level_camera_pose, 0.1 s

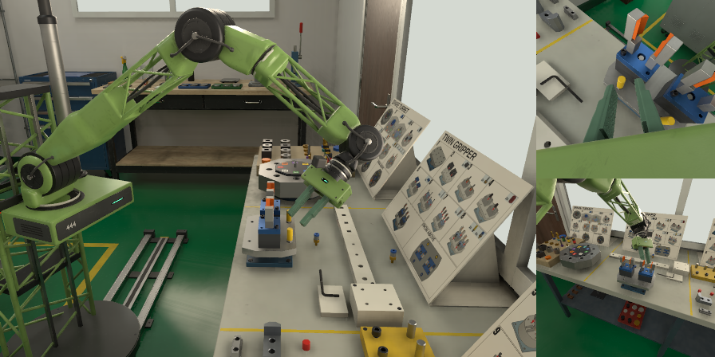R 63 425 857, -66 63 -40, -70 -34 63, 28. Camera 535, 0 35 94, 100 0 0
R516606464434563460430466563028

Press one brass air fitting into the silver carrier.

R518608468445576465418459540028
